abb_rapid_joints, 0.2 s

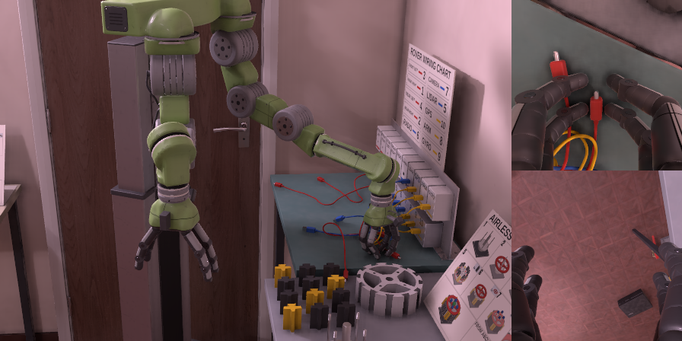R joints 63 4 83 29 110 160 43, 296 -618 265, 0 0 -100, 100 7 0, 126, tips 18 -74 147, 18 74 147, -18 74 147, -18 -74 147. L joints -15 19 44 18 30 -94 89, 594 55 16, 5 -4 -100, -68 -73 0, 18, tips 19 17 147, 18 -17 147, -18 -17 146, -18 17 146. Torso joints 803. Base. Camera 847 -1629 918, -33 87 -37, 93 36 1
T_ROB_R: MoveAbsJ [62.8,4.5,83.3,29.2,109.5,159.9,42.6], vmax, fine, tool0;
T_ROB_R: g_MoveTo 126.1;
T_ROB_R: Set_thumb [18.4,-73.8,146.7];
T_ROB_R: Set_index [18.4,73.7,146.7];
T_ROB_R: Set_middle [-18.4,73.7,146.7];
T_ROB_R: Set_ring [-18.4,-73.7,146.7];
T_ROB_L: MoveAbsJ [-14.6,18.9,44.4,18.3,29.7,-93.6,89.4], vmax, fine, tool0;
T_ROB_L: g_MoveTo 17.9;
T_ROB_L: Set_thumb [18.7,16.9,146.6];
T_ROB_L: Set_index [18.4,-17.1,146.9];
T_ROB_L: Set_middle [-18.4,-17.1,146.2];
T_ROB_L: Set_ring [-18.4,17.0,146.2];
Set_torso [803.4];
Set_base [0.0,0.0,0.0];

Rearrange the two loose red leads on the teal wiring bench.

T_ROB_R: MoveAbsJ [62.8,4.5,83.3,29.1,109.5,159.9,42.7], vmax, fine, tool0;
T_ROB_L: MoveAbsJ [-14.6,18.8,44.2,18.5,29.5,-93.1,89.2], vmax, fine, tool0;
T_ROB_L: g_MoveTo 8.0;
T_ROB_L: Set_thumb [18.7,11.9,146.6];
T_ROB_L: Set_index [18.4,-11.1,146.9];
T_ROB_L: Set_middle [-18.4,-13.0,146.8];
T_ROB_L: Set_ring [-18.4,13.0,147.2];
